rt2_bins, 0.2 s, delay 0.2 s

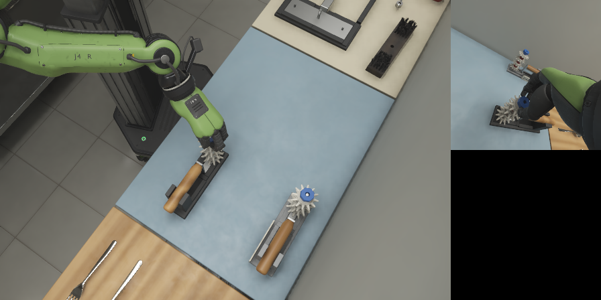R 321 -417 149, 2 -8 -100, 81 -58 6, 26, tips 15 25 124, 24 67 126, 6 67 126, -10 40 66. Base. Camera 438 -731 916, -9 35 -93, 98 22 -1

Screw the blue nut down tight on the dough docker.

0 128 128 128 128 128 128 237 129 145 123 127 120 125 127 120 125 128 128 126 128 128 128
